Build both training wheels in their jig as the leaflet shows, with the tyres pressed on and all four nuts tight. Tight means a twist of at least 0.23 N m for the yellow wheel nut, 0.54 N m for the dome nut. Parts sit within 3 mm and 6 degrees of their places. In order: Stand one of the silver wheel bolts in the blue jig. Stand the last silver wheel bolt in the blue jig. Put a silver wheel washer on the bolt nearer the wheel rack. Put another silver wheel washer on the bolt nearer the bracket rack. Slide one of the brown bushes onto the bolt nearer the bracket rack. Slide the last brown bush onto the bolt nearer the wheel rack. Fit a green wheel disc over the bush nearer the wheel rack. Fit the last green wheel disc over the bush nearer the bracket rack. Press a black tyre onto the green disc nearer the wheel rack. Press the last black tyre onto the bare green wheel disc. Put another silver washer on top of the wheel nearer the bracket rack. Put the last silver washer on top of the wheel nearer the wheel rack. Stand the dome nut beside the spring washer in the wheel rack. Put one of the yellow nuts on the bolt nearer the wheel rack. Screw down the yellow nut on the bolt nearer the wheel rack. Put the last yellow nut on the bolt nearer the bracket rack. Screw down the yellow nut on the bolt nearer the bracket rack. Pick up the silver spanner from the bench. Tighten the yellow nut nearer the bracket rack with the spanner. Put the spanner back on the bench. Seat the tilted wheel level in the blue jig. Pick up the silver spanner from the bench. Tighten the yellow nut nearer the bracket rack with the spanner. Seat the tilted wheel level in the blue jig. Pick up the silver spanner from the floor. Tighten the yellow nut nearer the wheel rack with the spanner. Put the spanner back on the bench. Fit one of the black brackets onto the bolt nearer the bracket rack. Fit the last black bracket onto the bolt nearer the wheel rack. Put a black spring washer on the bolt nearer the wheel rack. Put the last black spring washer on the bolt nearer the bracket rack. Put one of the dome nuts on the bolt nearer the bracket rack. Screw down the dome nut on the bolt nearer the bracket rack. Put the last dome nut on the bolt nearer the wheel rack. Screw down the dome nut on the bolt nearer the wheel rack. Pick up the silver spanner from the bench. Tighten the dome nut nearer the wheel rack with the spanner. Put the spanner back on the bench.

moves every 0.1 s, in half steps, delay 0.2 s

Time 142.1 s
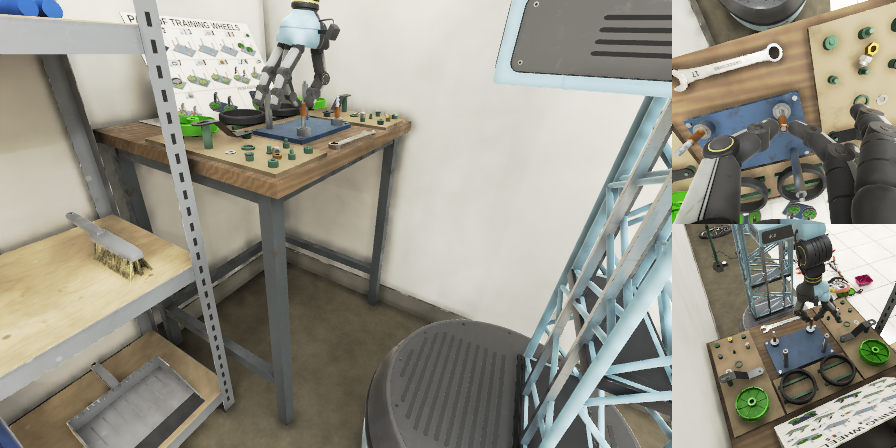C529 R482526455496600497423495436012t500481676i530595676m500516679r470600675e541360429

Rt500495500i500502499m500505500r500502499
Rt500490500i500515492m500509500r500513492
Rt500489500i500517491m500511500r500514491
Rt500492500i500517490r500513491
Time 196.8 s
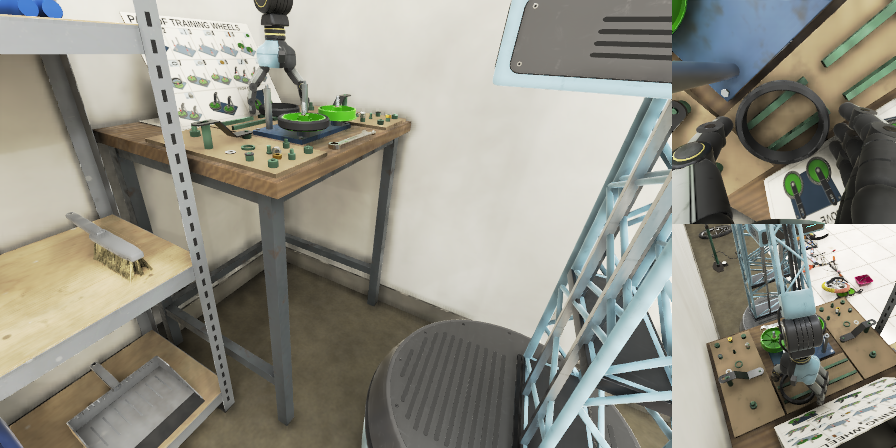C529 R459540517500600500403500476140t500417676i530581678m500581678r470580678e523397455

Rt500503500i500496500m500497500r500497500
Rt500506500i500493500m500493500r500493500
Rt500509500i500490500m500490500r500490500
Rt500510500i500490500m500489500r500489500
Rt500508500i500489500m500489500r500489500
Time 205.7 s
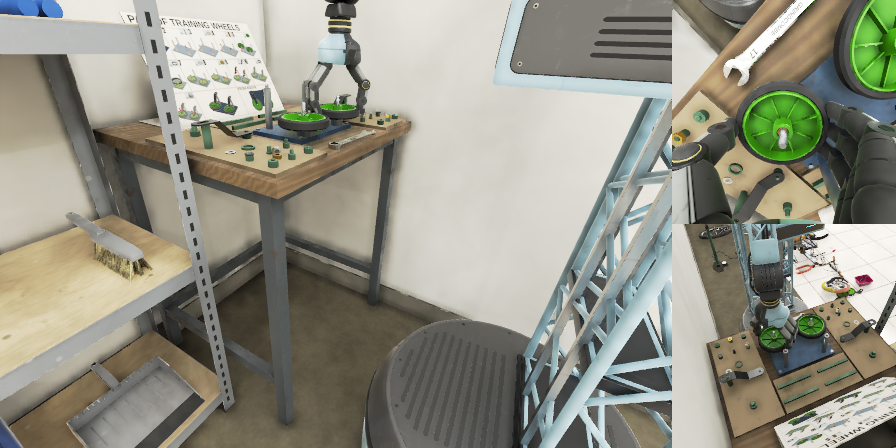C529 R504536489500600500403500476113t500430675i530559678m500566678r470559678e545368443

R500502500
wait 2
Rt500512501i500495500m500492500r500495500
Rt500500501i500500501m500500501r500500501
Rt500499500i500501500m500501500r500501500
hold
R500502500t500500499i500501500m500501500r500501500
Rt500499500i500501500r500501500
Rt500496500i500505500m500505500r500505500
Rt500494501i500513500m500507500r500511500
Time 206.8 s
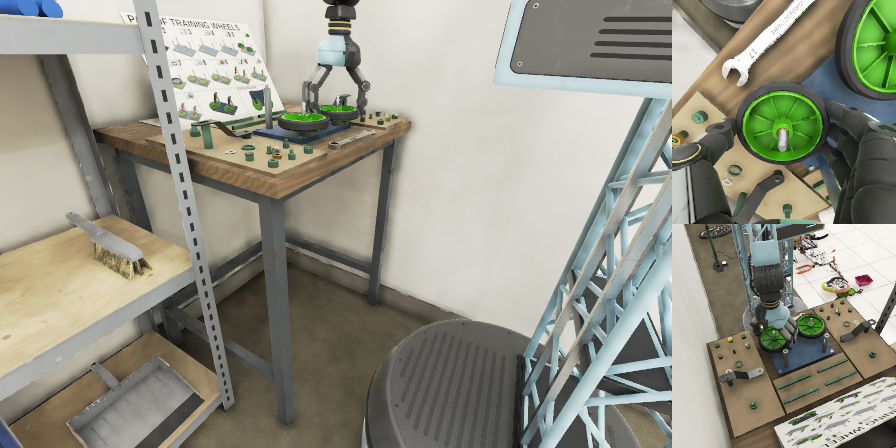C529 R504536489500600500403500476118t500427675i530561678m500568678r470561678e545369443

Rt500493501i500514500m500509500r500513500
Rt500492501i500513500m500510500r500513500
Rt500494500i500510499m500509500r500511499
Ri500507500
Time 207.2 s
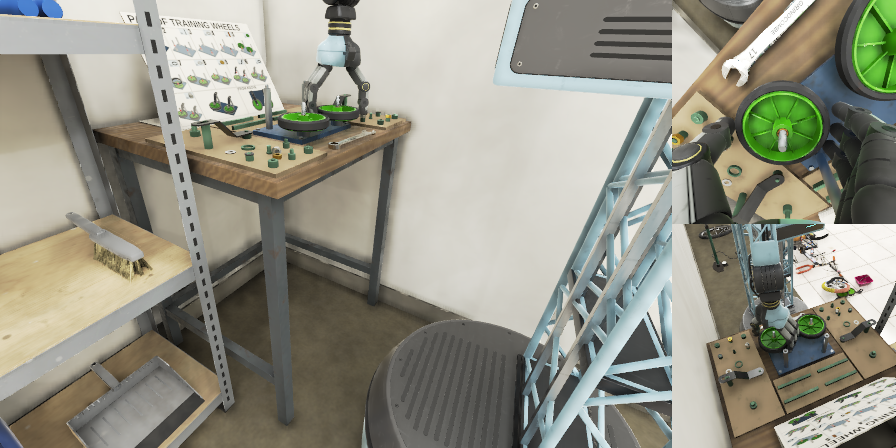C529 R504537489500600500403500476135t500419676i530575678m500578678r470574679e545369444

Ri500504500m500501500
Rr500502500
Rm500498500
hold
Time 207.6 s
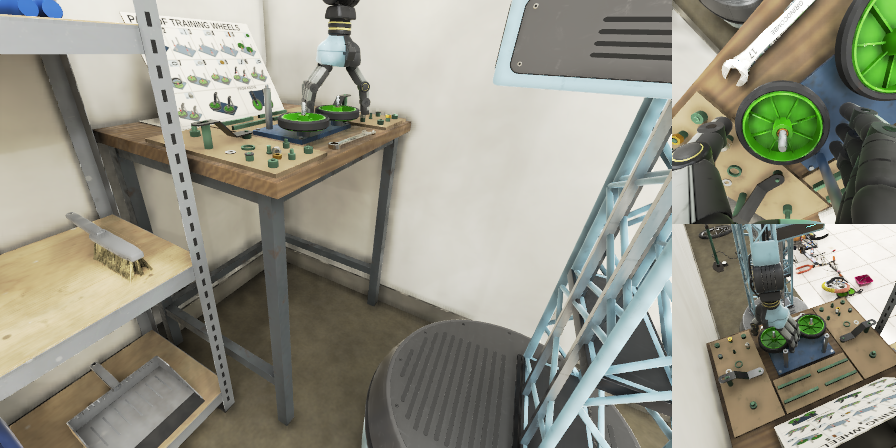C529 R504536489500600500403500476142t500416675i530582678m500582678r470582678e545369443

hold
Rt500501500
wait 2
R500466500
R500432500
R504414501
R508426500
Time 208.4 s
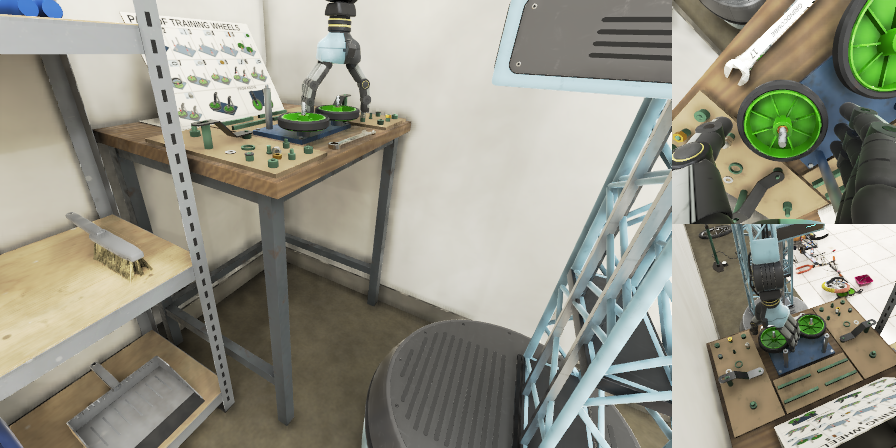C529 R504530489500600500403500476141t500417675i530582678m500581678r470582678e547365440

R508456502
R504482501
hold
hold
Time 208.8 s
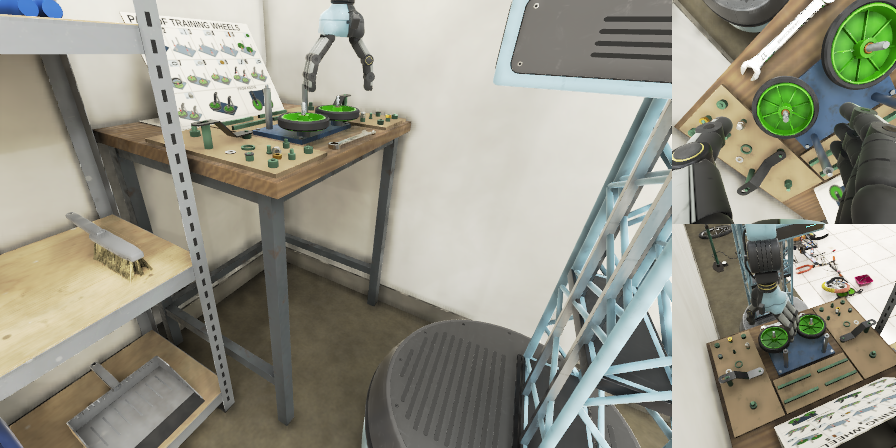C529 R505520489500600500403500476141t500417675i530582678m500581678r470582678e552359435

hold
Rt500499500i500502499m500501500r500502500
Rt500497501i500514496m500503501r500514496
Rt500494501i500527490m500506500r500527490
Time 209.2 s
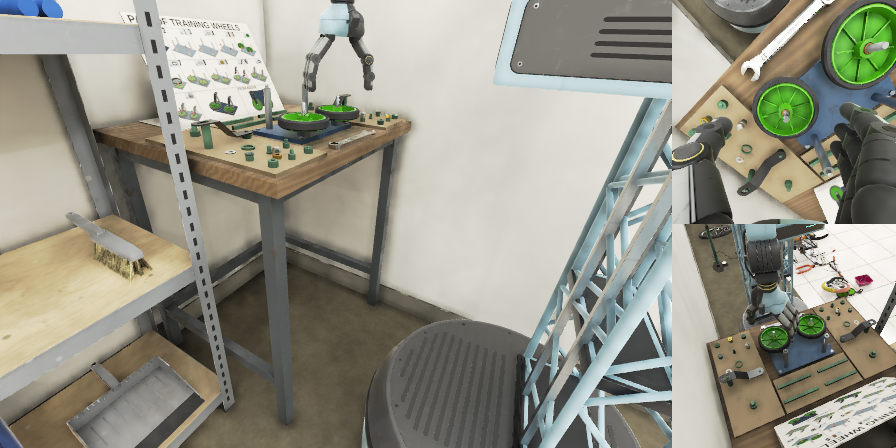C529 R505520489500600500403500476141t500417675i530582678m500581678r470582678e552360435

Rt500492500i500530487m500507500r500529487
Rt500494500i500528484m500506500r500528484
Ri500518488r500518488
Ri500511491r500512491
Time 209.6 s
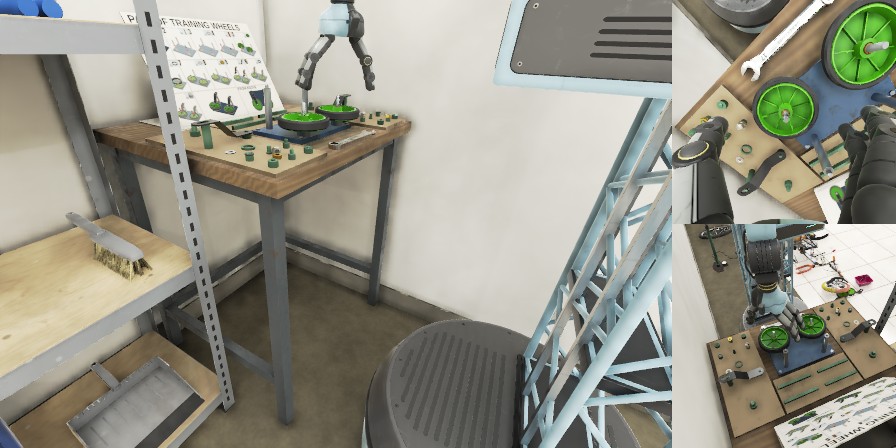C529 R505520489500600500403500476152t500409676i530613666m500590678r470613666e552360435

Ri500505496
hold
R504494501500506500500t500504500m500496500
R510482502500514500500t500507500m500493500
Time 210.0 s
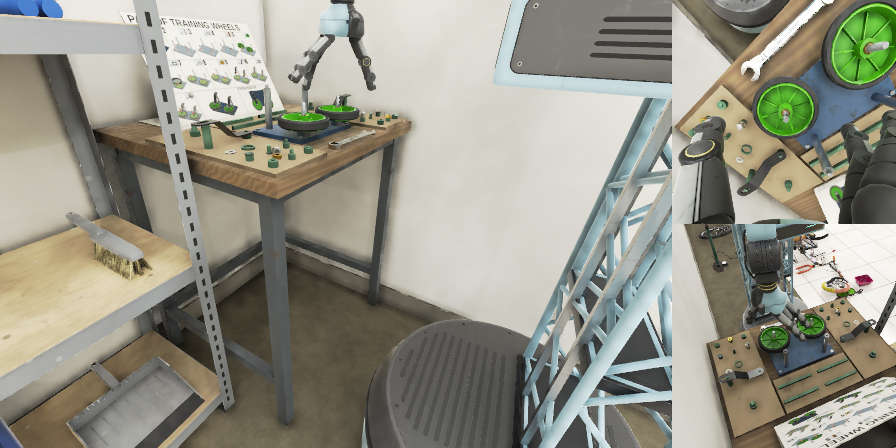C529 R505520489500600500403500476152t500407676i530625657m500591678r470624657e552360435

R514472503500522500500t500510500m500490500
R516468503500524500500t500510499m500490499
R516476503502528498500t500509499m500489499
R516488503505532497500t500508499m500490499
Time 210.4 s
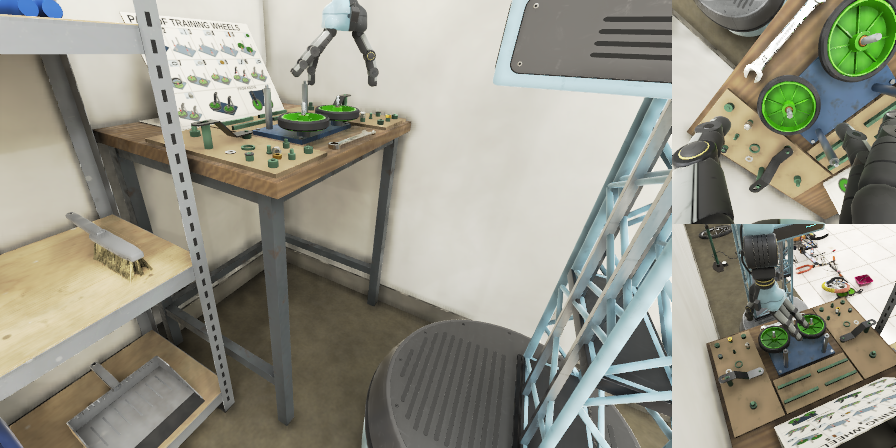C529 R507515490500600500401500489139t500417676i530625657m500580679r470624657e553357432

R514496503507534497500t500507500m500490500
R514498503507534495500t500507500m500489500
R515498505507536495500t500507500m500489500
R514498503507536495500t500507500m500488500
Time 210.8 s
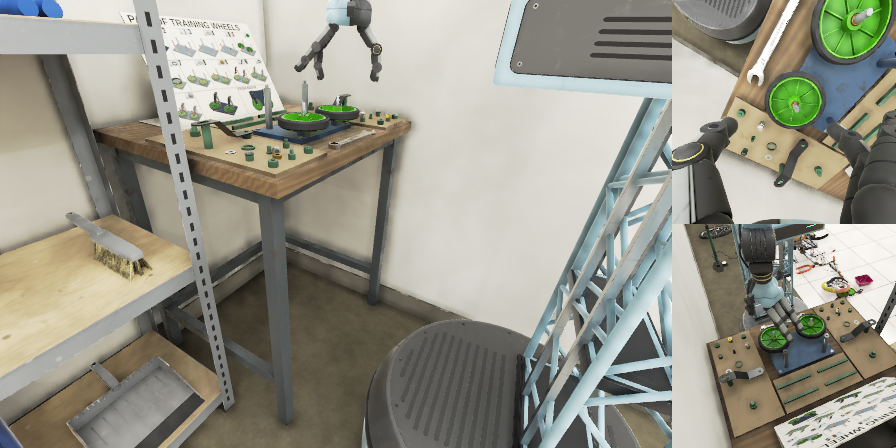C529 R511514491502600504401502512118t500426676i530625657m500567678r470625657e551355427

R514498503507536493500t500508500m500488500
R514496503507536493500t500508500m500488500
R514496503507536493500t500509500m500488498
R515498505507534493500t500509500m500488493
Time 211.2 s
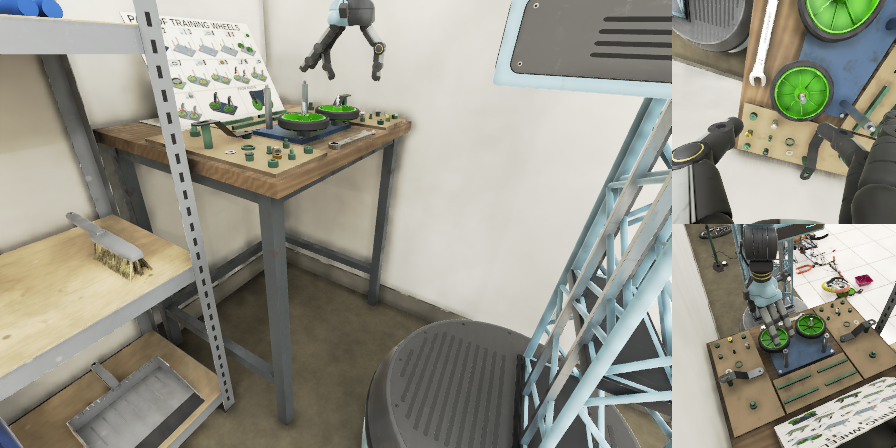C529 R514513492507599507408504538096t500434676i530625657m500553678r470625657e546355423

R515498505506534491500t500509500m500488488
R516498503506536491500t500509500m500489485
R513502505504536491500t500509500m500490489
R512506513502536488500t500509497m500491494
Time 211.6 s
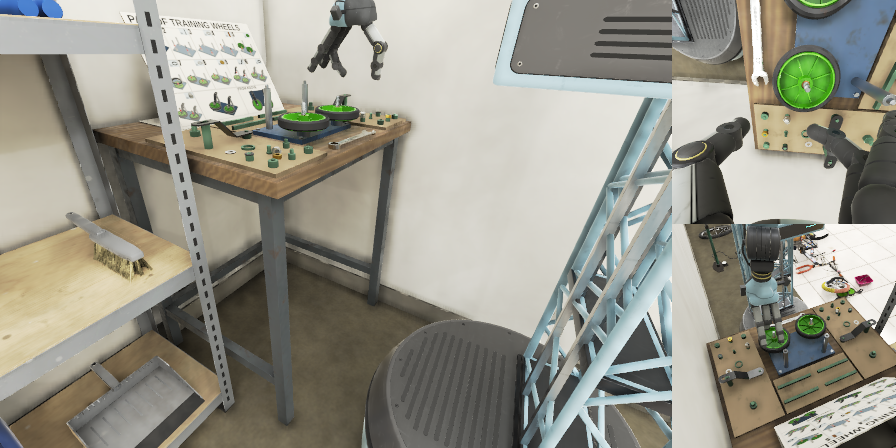C529 R517513493514599509420506560070t500444676i530625657m500537666r470625657e540355420

R511512518501536486500t500510492m500490498
R510514520501536486500t500511487m500494499
R510514520501536486500t500511484m500494499
R510512520498536487500t500511488m500497500
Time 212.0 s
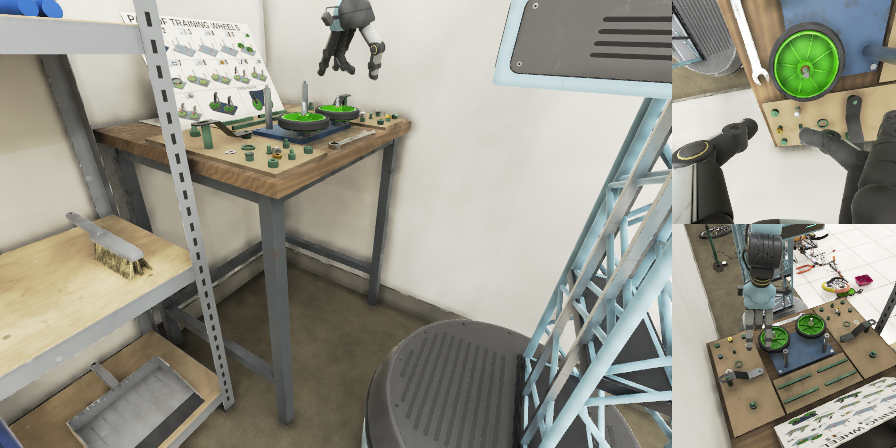C529 R520514496524597505439511579047t500456670i530625657m500526660r470625657e532360421

R510512520498536487500t500509493
R512512521498536487500t500508498
R510512520496538487500t500506500
R510512520495538487500t500505501
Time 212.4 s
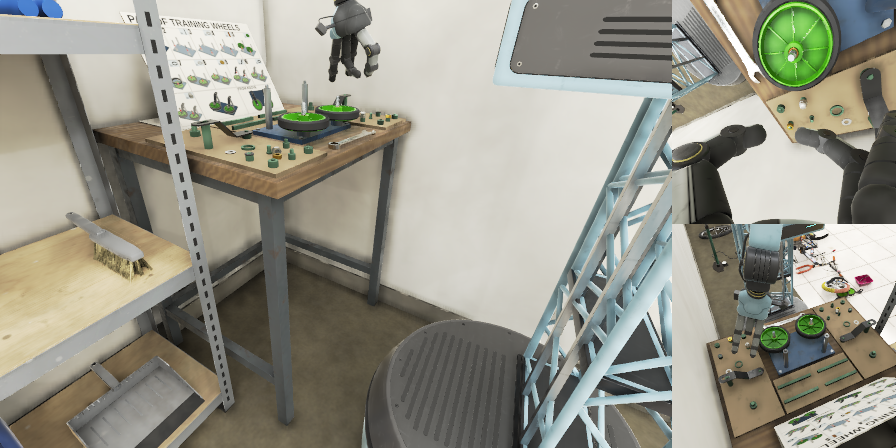C529 R522517500533594497463516591032t500468657i530625657m500524660r470625657e525368426

R512512521494538489500t500503500m500498499
R512512521494536489500t500504499i500498502m500495498r500497503
R514512521494536489500t500502500i500500499m500499500r500501500
R512514521494538489500t500501500i500499500m500498500r500499500
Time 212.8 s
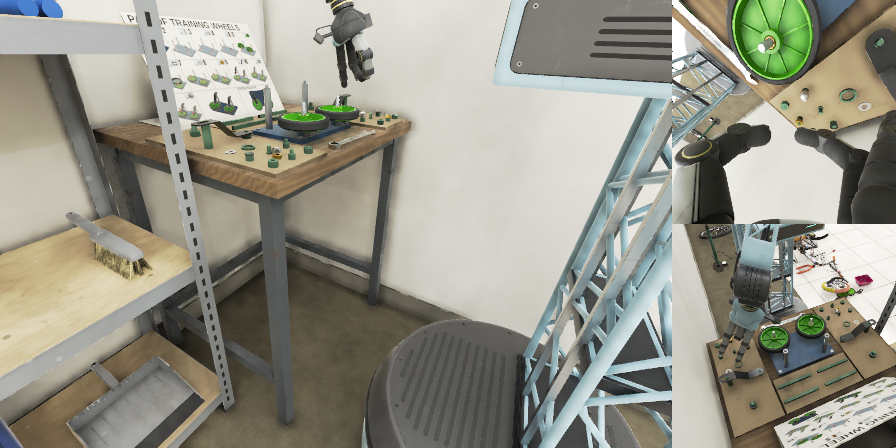C529 R525519503538591483490522597026t500473657i530624657m500522659r470624657e520377433

R511524518495530493500t500501501i500501499m500503501r500501499
R507540514497516495500i500505496e484544529
R505552507i500505496
R504556503r500504497
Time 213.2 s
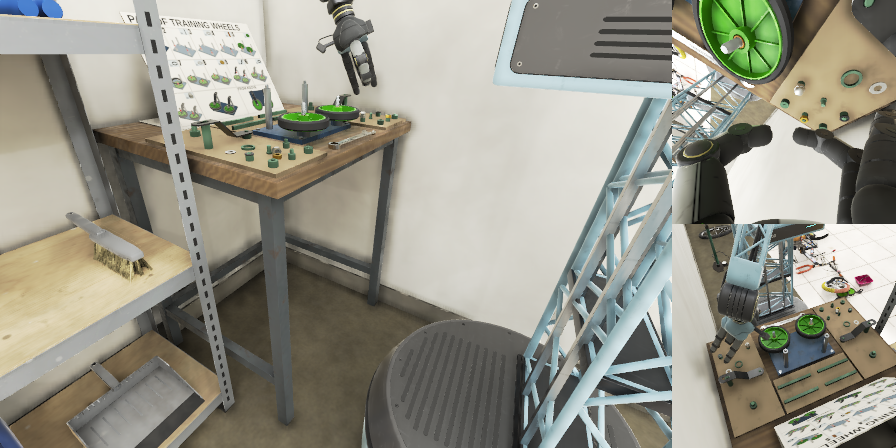C529 R527524507539588472512525596025t500474658i530622660m500522660r470622660e517386441

R504544503
Rr500501498
R500504500r500501499
hold
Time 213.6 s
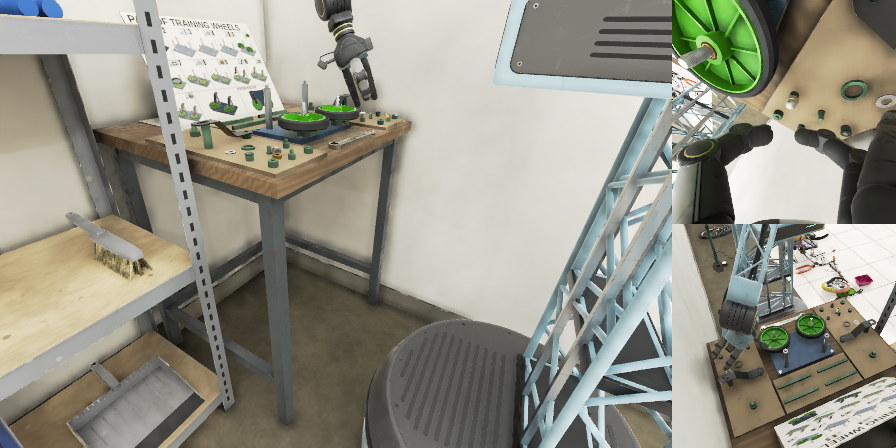C529 R527533508540587472512525596025t500475658i530623658m500523660r470624657e514392444

hold
hold
R500508500
R500514500
R500518502
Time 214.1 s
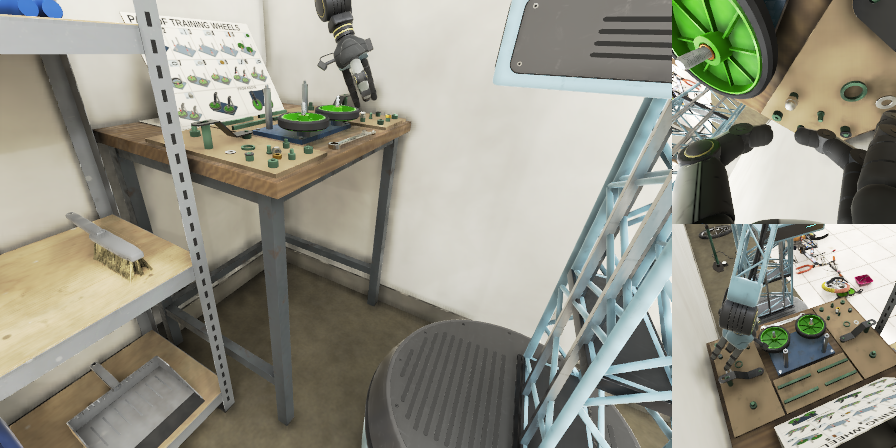C529 R527533508539588472512525596025t500475658i530623658m500523660r470625656e514392444

R500514502
R500510500
R500508500
R500506500
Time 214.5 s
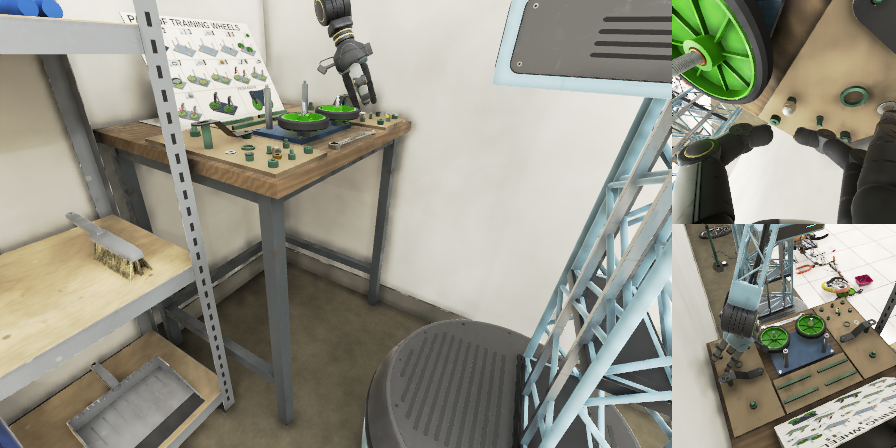C529 R527536508539588472512525596025t500475658i530623658m500523660r470625656e514394445

R500506500
R500506500
R500506500
hold
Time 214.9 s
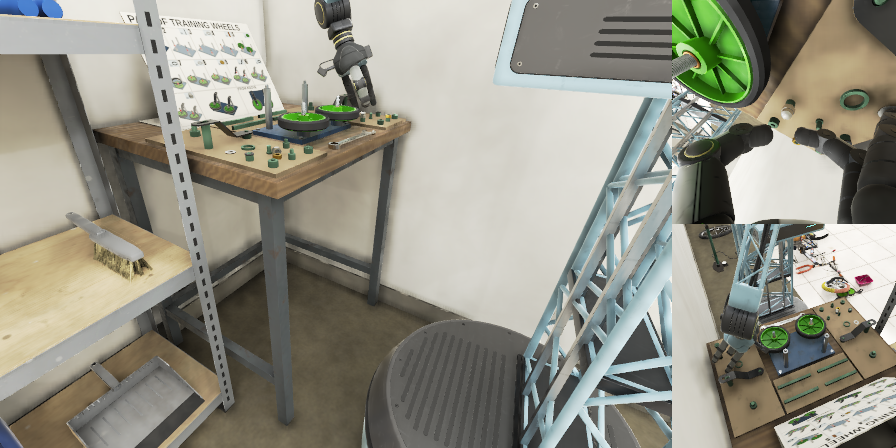C529 R527537508539588472512525596025t500475658i530623658m500523660r470625656e514395446

Ri500502498
hold
hold
R503500496i500502497
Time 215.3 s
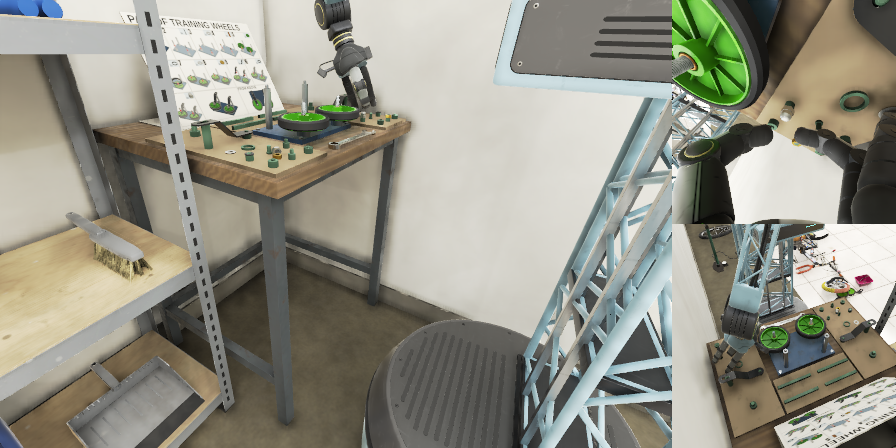C529 R527538508539588473512524596025t500475658i530623658m500523660r470625656e513395446

R506500491
R508500489i500503497
R508500489i500503496
R508502489i500504495
R508500489
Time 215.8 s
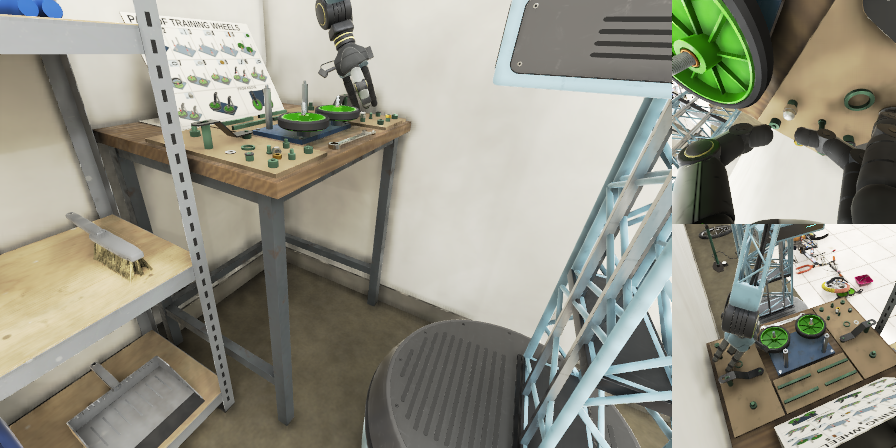C529 R528538506539588473511524596025t500475658i530623659m500523660r470625656e514394445

R509500487i500504495
R508500489i500504495
Ri500504494
Ri500504494
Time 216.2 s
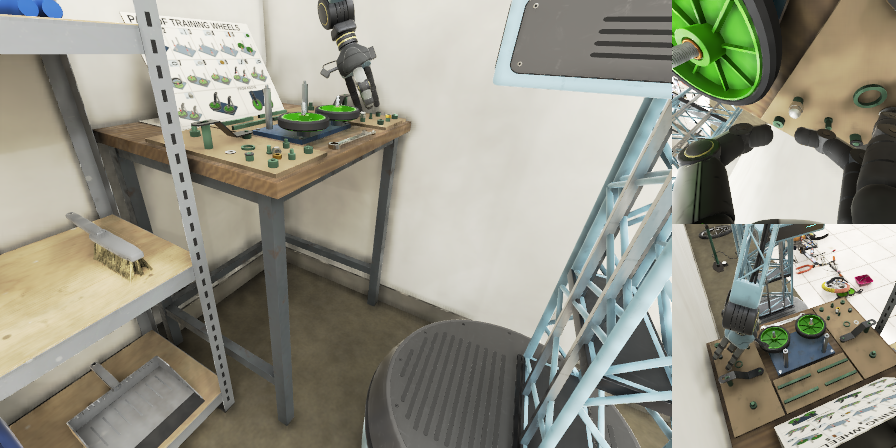C529 R530538504539588473511524596025t500475658i530623658m500523660r470625656e514393444

Ri500504494
Ri500505493
Ri500506492
Ri500507490
Ri500504493
Ri500505492
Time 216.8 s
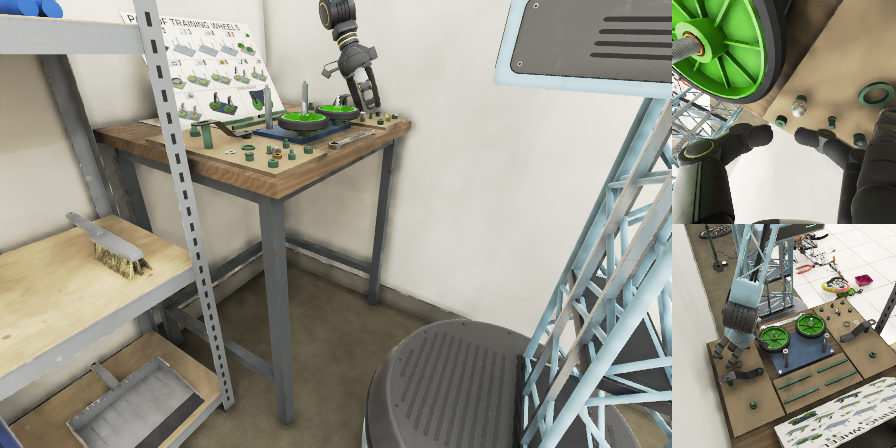C529 R530538504539588473512525596025t500475658i530624657m500523660r470625656e514393444

Ri500502497
R500500498i500501497
R504500493i500501497
R507500485i500501497
R508500481i500501497
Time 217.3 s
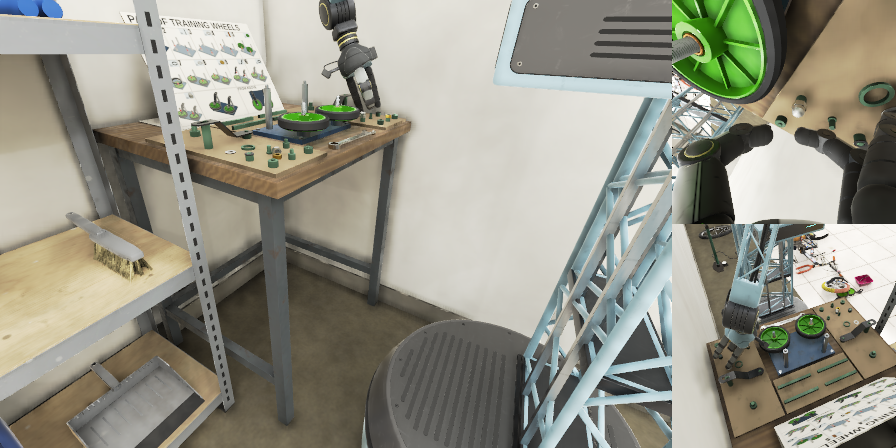C529 R530538503539588473512525596025t500475658i530624657m500523660r470625656e514392444

R507502483i500501497
R506502483i500502496
R504502482i500503494
R502500480i500504493
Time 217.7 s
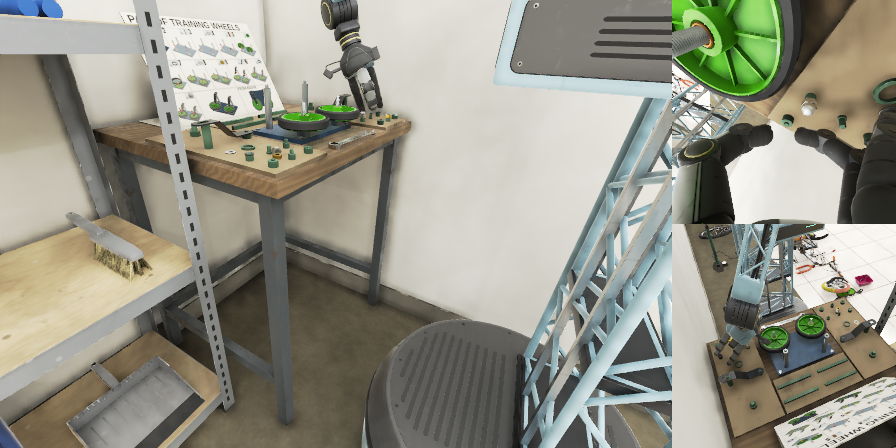C529 R532538500539588473511524596025t500475658i530623658m500523660r470625656e514390442

R500500480i500505492
R498500481i500506491
R495500483i500507490
R495500483i500508489
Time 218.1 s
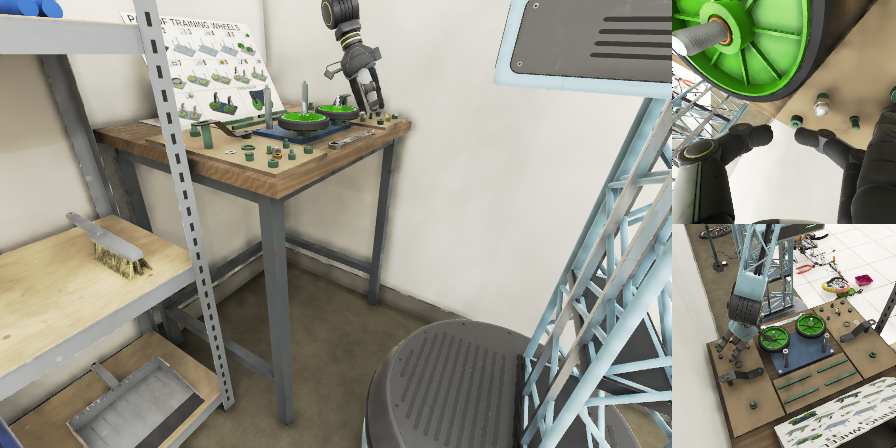C529 R532538496539588473512524596025t500475658i530625657m500523660r470625656e514389440

R495500483i500509489
R493500484i500501499
R493500486i500497503
R495500487i500496504
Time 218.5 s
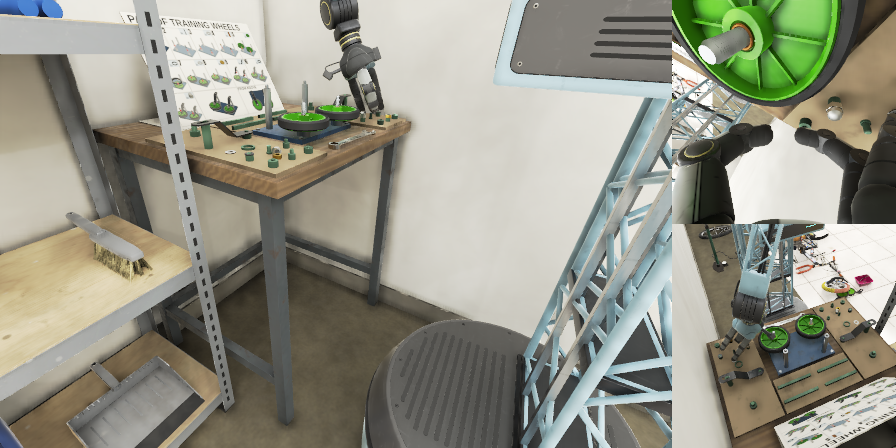C529 R531538493539588473512525596025t500475658i530629653m500523660r470625656e513388439

R496500487
R495502487i500497502
R495502487i500497502
R495500485i500497503
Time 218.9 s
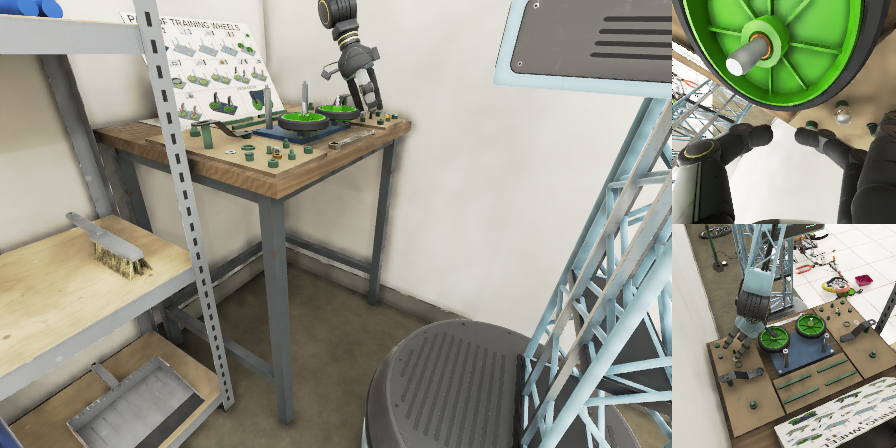C529 R530538490539588473512524596025t500475658i530625657m500523660r470625656e513387437

R495500485i500496503
R493502484i500497502
R493504486i500500499
R495502485i500504496
